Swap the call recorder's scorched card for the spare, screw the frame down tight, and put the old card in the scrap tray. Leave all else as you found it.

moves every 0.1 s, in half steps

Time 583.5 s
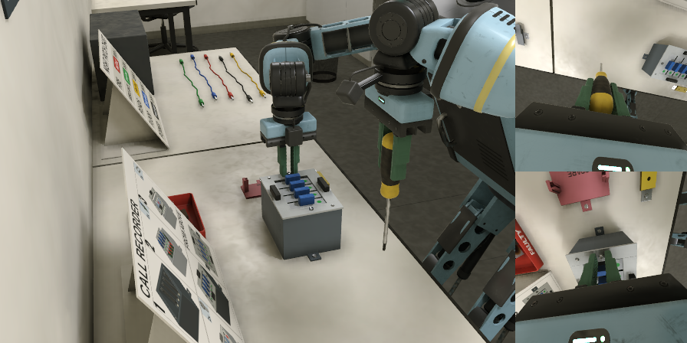C529 R511649520501600500593499537015e518601597 L545602432500600500474500596029e607570393

R501500502499454498500
R501498502499478498500
hold
R499500498
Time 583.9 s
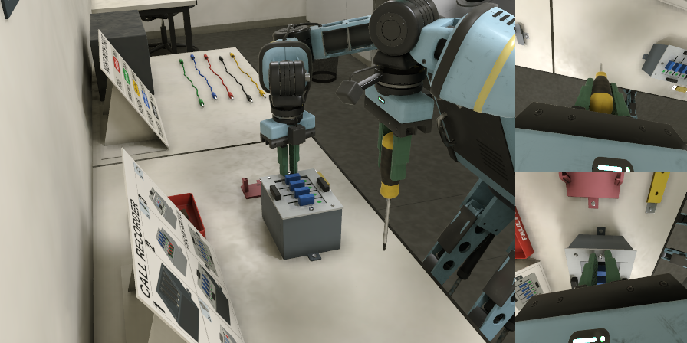C529 R511649520501600500586499551015e518600597 L545602432500600500474500596029e607570393

hold
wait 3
R500500500500500500497
hold
R500500500500500500497
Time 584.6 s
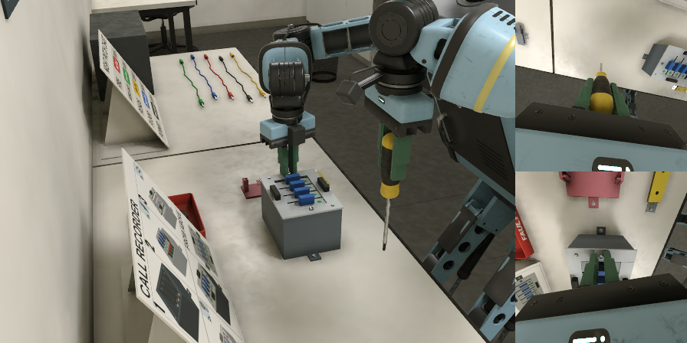C529 R511649520501600500586499551012e518600597 L545602432500600500474500596029e607570393

R500500500500500500497
hold
R500500500500500500497
hold
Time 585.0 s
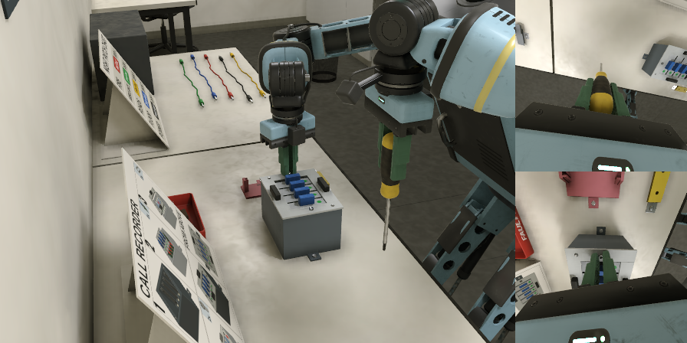C529 R511649520501600500586499551008e518600597 L545602432500600500474500596029e607570393

hold
hold
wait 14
R500500500500518500500
R500500500500550500500
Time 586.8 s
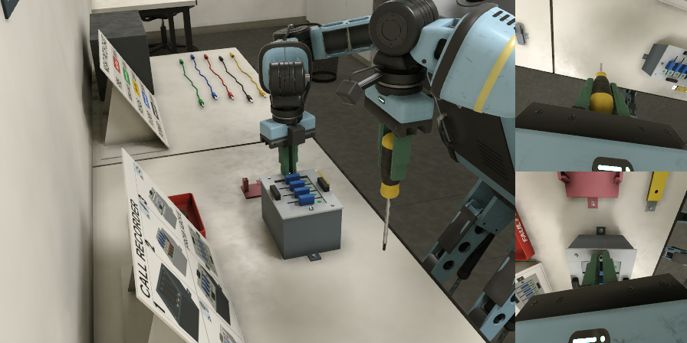C529 R511649520501600500589499546008e518600597 L545602432500600500474500596029e607570393

R498500501500572500500
R498500501500578500500
R500500500501578502500
R500500500501578502500
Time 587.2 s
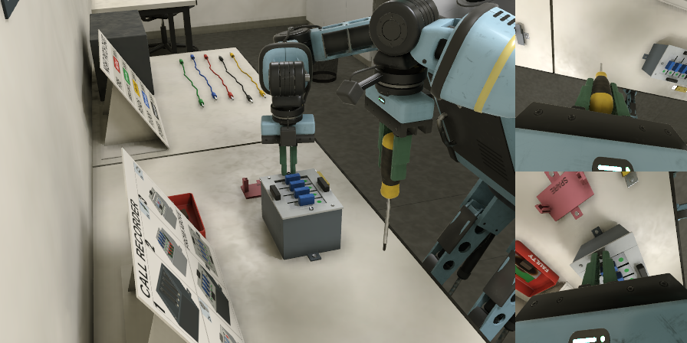C529 R511649520501600500600499490008e519602597 L545602432500600500474500596029e607570392

R500500500500578500500
R500500500500578500500
R500500500500578500500
R500500500500578500500
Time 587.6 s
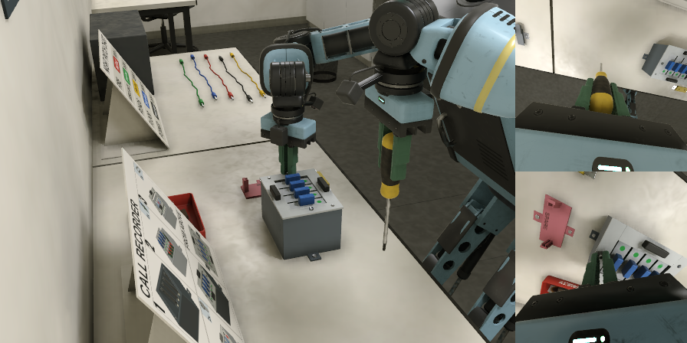C529 R511649520500600499577499436008e519604597 L545602432500600500474500596029e607570393

R500500500500578500500
R500500500500578500500
R500500500500578500500
R500500500500578500500
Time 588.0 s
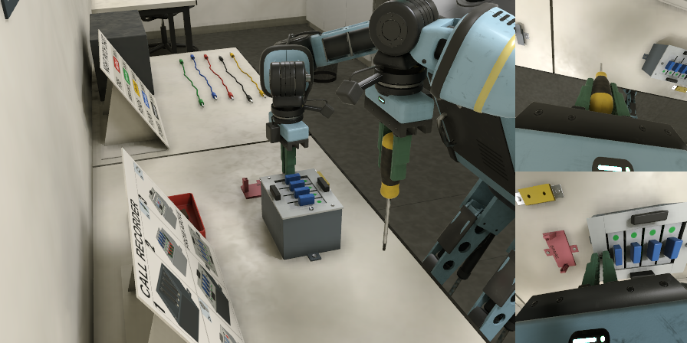C529 R511649521500600499527499404008e519606596 L545602432500600500474500596029e607570393

R500500500500578500500
R500500500500578500500
R500500500500576500500
R500500500500578500500
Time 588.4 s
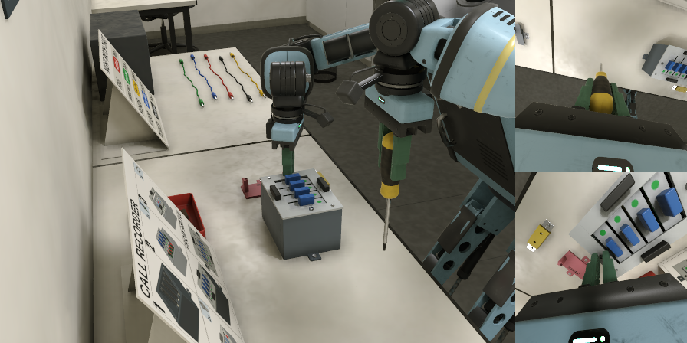C529 R511649521500600499469499405008e520609596 L545602432500600500474500596029e607570392

R500500500500578500500
R500500500500578500500
R500500500500578500500
R500500500500560500500
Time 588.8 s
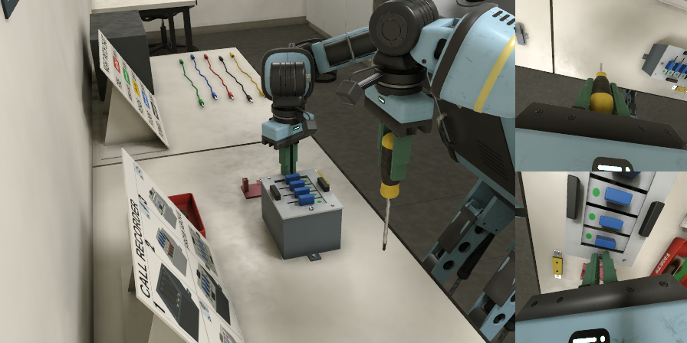C529 R511649521499600500421499439008e521612595 L545602432500600500474500596029e607570393

R500500500500528500500
R500500500499508498500
hold
hold
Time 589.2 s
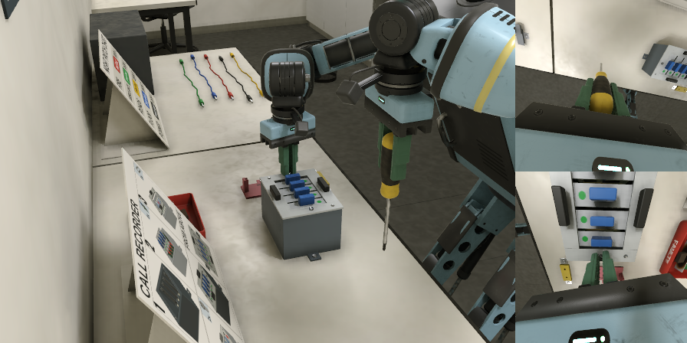C529 R511649520500600499413500450008e521612595 L545602432500600500474500596029e607570393

R500500500500500500507
hold
hold
hold
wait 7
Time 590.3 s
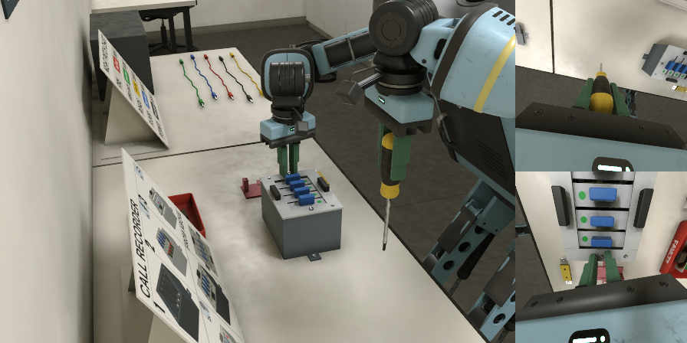C529 R511649520500600500413500450015e521612595 L545602432500600500474500596029e607570393

R500500500500486500500
R500500500500462500500
R500500500500444500500
R500500500500440500500
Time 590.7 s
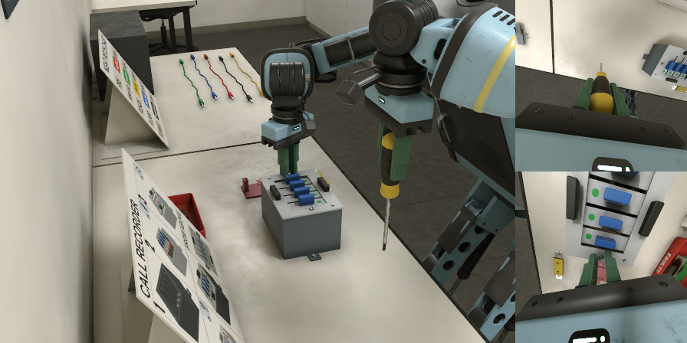C529 R511649520500600499429500430015e521611595 L545602432500600500474500596029e607570393

R500500500500440500500
R500500500500440500500
R500500500500440500500
R500500500500440500500
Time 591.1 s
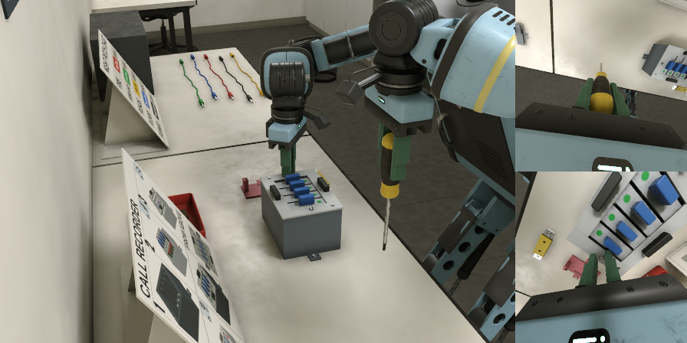C529 R511649521500600500467500405015e520609595 L545602432500600500474500596029e607570393

R500498500498440501500
R500498500498440501500
R500500500500438500500
R500502500500440500500
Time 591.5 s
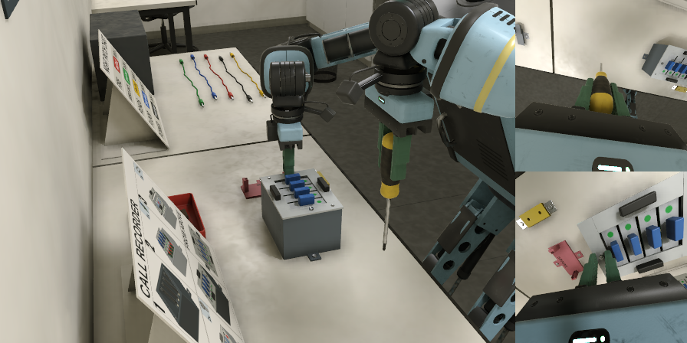C529 R511649521500600499508499400015e520607596 L545602432500600500474500596029e607570393

R500500500500440500500
R500498500500440500500
R500500500500440500500
R500502500500440500500
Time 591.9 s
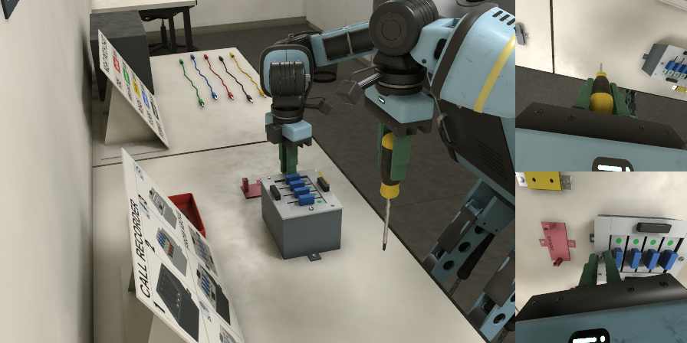C529 R511649521501600500557499418015e519606596 L545602432500600500474500596029e607570393

R500500500500440500500
R500498500500440500500
R500500500500440500500
R500500500500438500500
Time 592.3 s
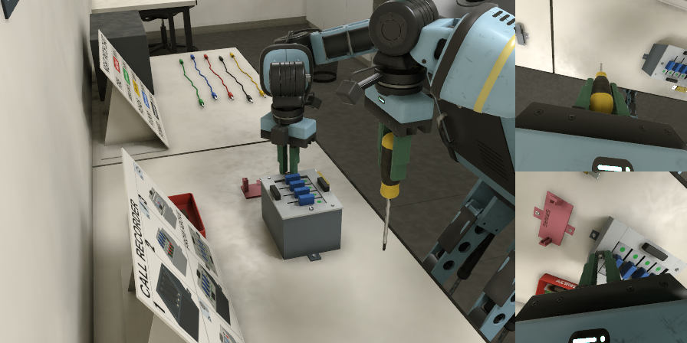C529 R511649520501600500584499446015e519604596 L545602432500600500474500596029e607570393

R501500502500438500500
R500500500500440500500
R500500500500440500500
R500500500499440498500
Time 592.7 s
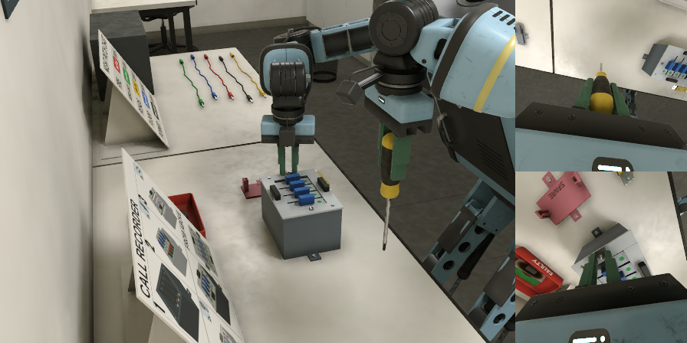C529 R511649520501600500600499496015e519603596 L545602432500600500474500596029e607570393

R498500501499440498500
R498500501500440500500
R500500500500440500500
R502500499500452500500
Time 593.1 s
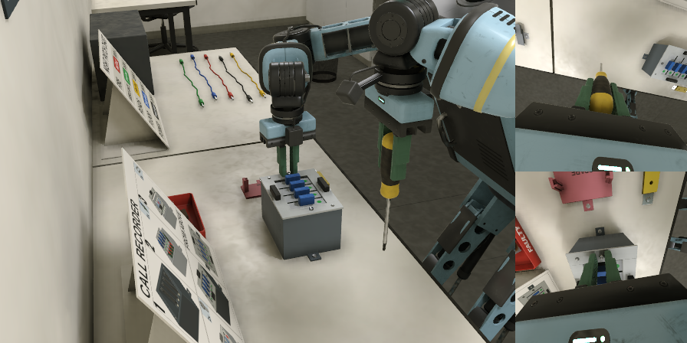C529 R510649520501600501591499541015e518601597 L545602432500600500474500596029e607570393

R500500500500478500500
hold
R500500500
hold
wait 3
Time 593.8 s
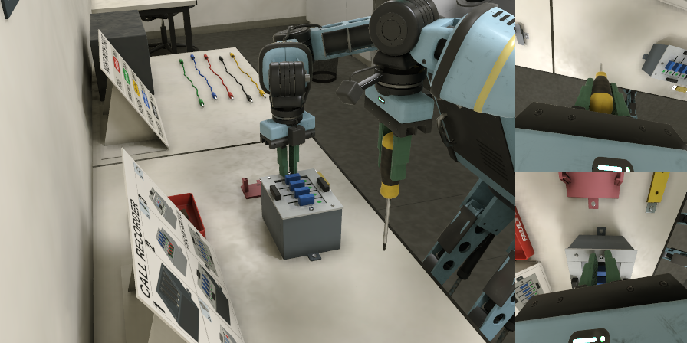C529 R510649520501600501587499550015e518601597 L545602432500600500474500596029e607570393

R502500499500500500497
hold
R500500500500500500497
hold
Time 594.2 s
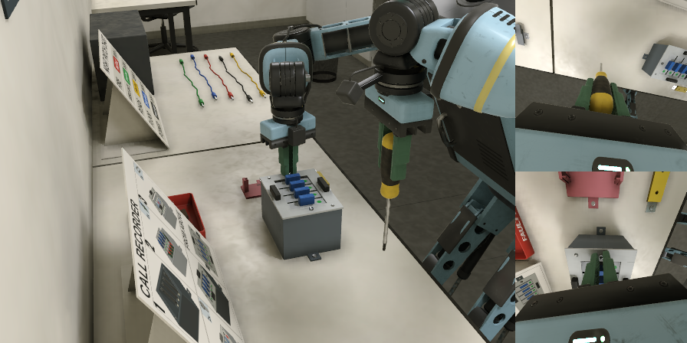C529 R511649520501600501587499550008e518601597 L545602432500600500474500596029e607570392

R500500500500500500497
hold
hold
hold
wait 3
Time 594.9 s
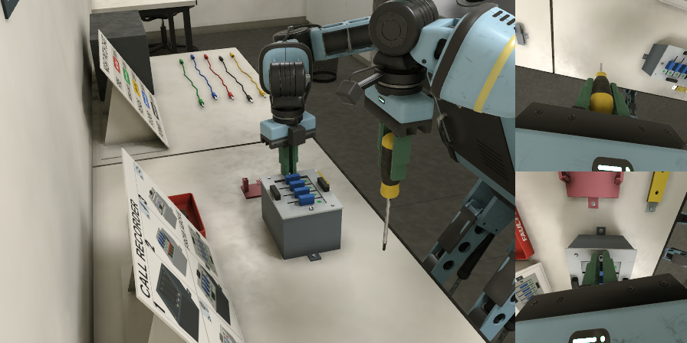C529 R511649520501600501587499550008e518601597 L545602432500600500474500596029e607570393

hold
hold
hold
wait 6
R500500500500518500500
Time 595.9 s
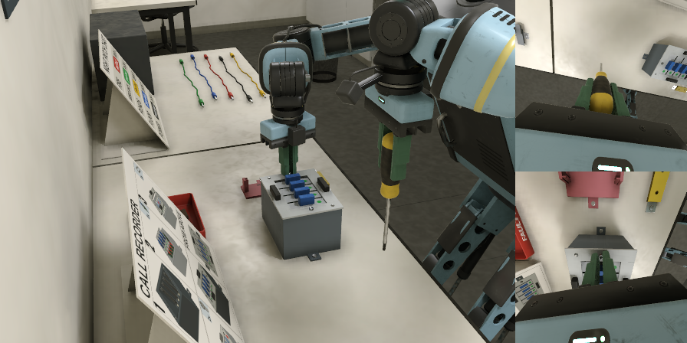C529 R511649520501600501587499550008e518601597 L545602432500600500474500596029e607570393

R500500500500550500500
R500500500500572500500
R500500500500578500500
R500500500500576500500
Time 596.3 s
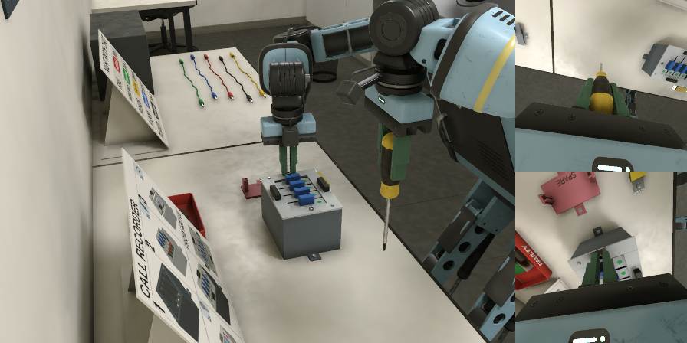C529 R511649520501600500600499504008e519603597 L545602432500600500474500596029e607570393

R500500500500576500500
R500500500500578500500
R500500500500578500500
R500500500500578500500
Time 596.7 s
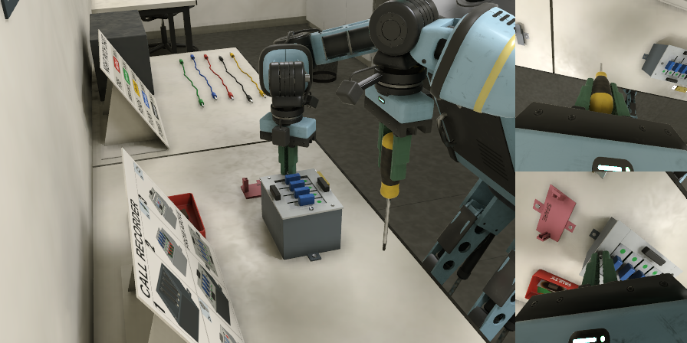C529 R511649520501600499589499455008e519605596 L545602432500600500474500596029e607570393

R500500500500578500500
R500500500500578500500
R500500500500578500500
R500500500500578500500
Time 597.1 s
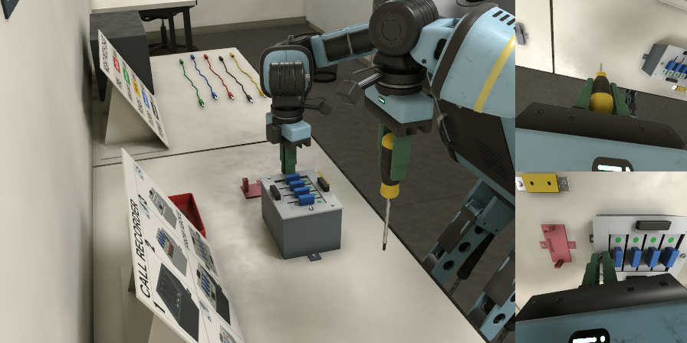C529 R511649521501600499548499412008e520607596 L545602432500600500474500596029e607570393

R501500502502578499500
R501500502502578499500
R500500500500578500500
R500500500500578500500
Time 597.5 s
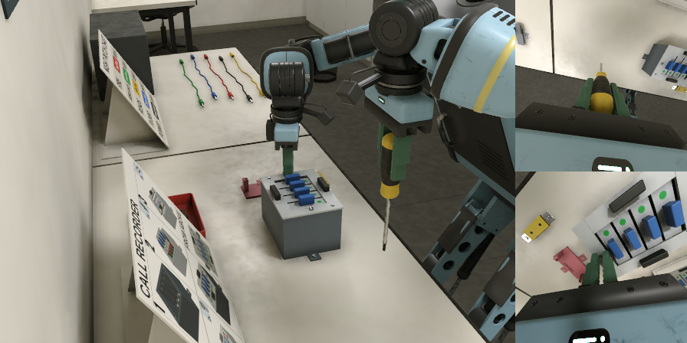C529 R511649521500600499483499402008e520610596 L545602432500600500474500596029e607570392

R500500500500578500500
R501500502500578500500
R501500502500578500500
R501500502502578499500
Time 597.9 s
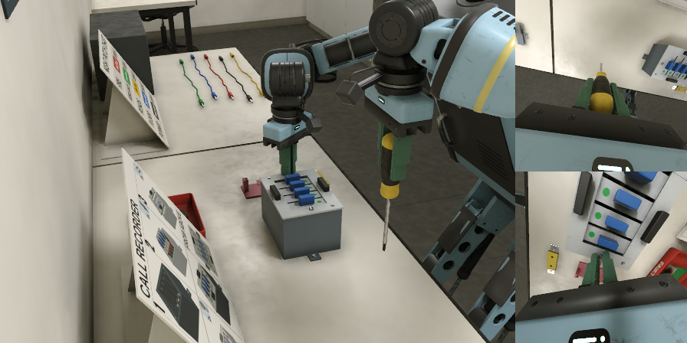C529 R511649521500600499430499428008e521612595 L545602432500600500474500596029e607570392

R500500500500560500500
R500500500500528500500
hold
hold
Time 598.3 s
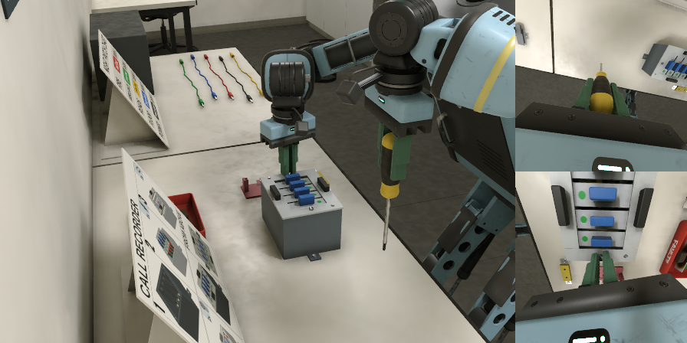C529 R511649521500600499413499450008e522614595 L545602432500600500474500596029e607570393

R500500500500500500507
hold
hold
hold
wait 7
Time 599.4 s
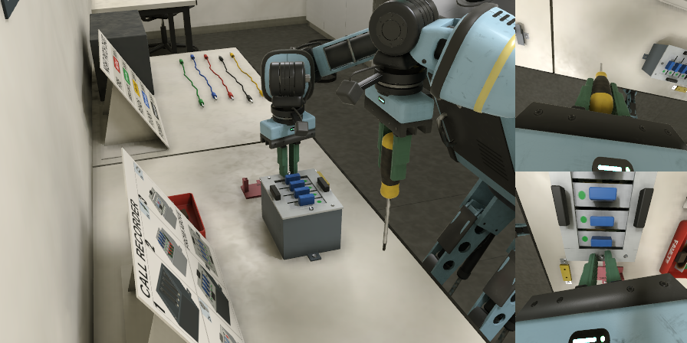C529 R511649521500600499413499450015e522614595 L545602432500600500474500596029e607570393

R500500500500486500500
R500500500500462500500
R500500500500446500500
R500500500500440500500
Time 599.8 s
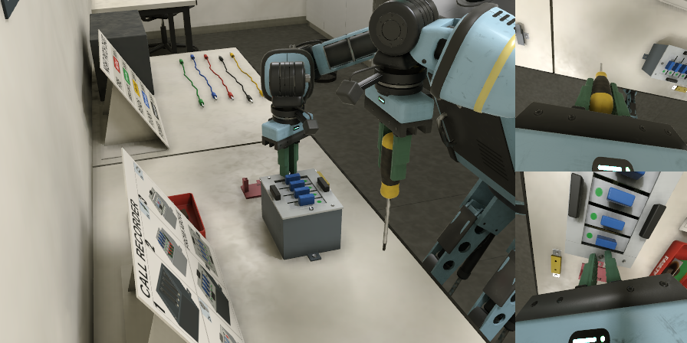C529 R511649521500600499432499426015e521613595 L545602432500600500474500596029e607570393

R500500500500438500500
R500500500500438500500
R500500500500440500500
R500500500500440500500
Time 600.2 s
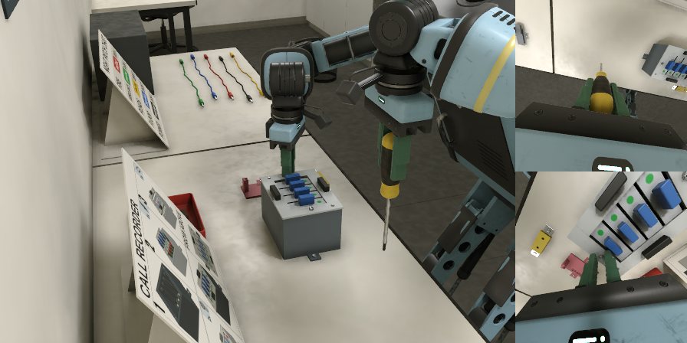C529 R511649521500600499473500404015e520610595 L545602432500600500474500596029e607570393

R500500500500440500500
R500500500500440500500
R500500500500440500500
R502500499500438500500
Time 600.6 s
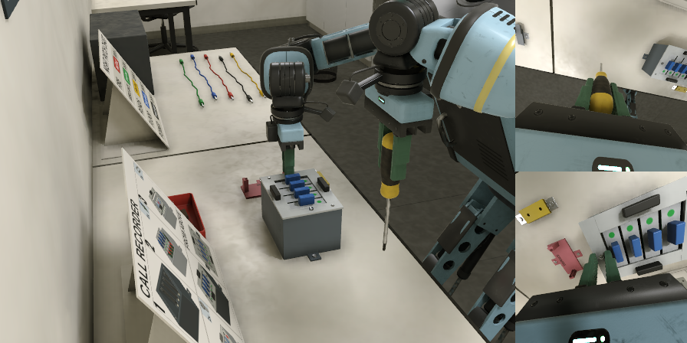C529 R511649521500600500519500402015e520608596 L545602432500600500474500596029e607570393

R502500499499440498500
R500500500499440498500
R498500501498440501500
R500498500498440501500
